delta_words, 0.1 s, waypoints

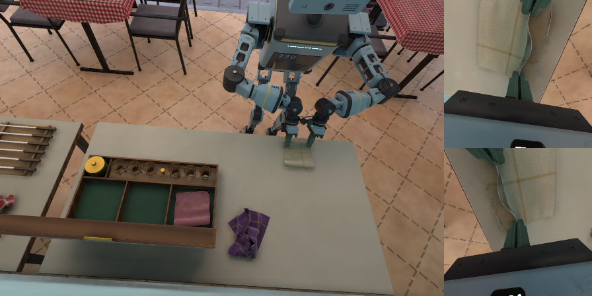R 394 995 612, 5 90 -44, -5 -43 -90, 2. L 508 996 614, -9 90 -43, 5 43 90, 2. Base. Camera 1022, 5 86 50, 100 -6 0

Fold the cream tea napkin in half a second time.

R away 1 tipaway 1 close 2 L down 1 away 3 tipaway 1 open 3 B501500500
